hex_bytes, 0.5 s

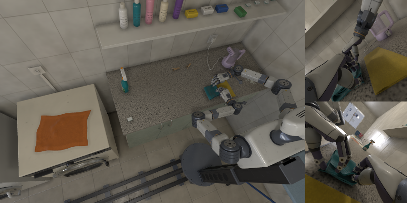R 653 1159 730, -41 90 -14, -85 -43 -29, 1, tips 16 37 126, 22 53 127, 4 51 126, -13 47 122, -28 48 110. L 699 1163 660, -16 83 54, 24 56 -79, 26, tips 15 -26 124, 21 -68 125, 4 -68 125, -13 -68 122, -28 -70 109. Base. Camera 1196, 9 90 42, 100 -10 0

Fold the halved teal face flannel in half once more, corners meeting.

800800800800800800FFF8008008008008008008008008008008008008008008008097B7802800800800BAC800800800800800800800800800800800800800800800800800800
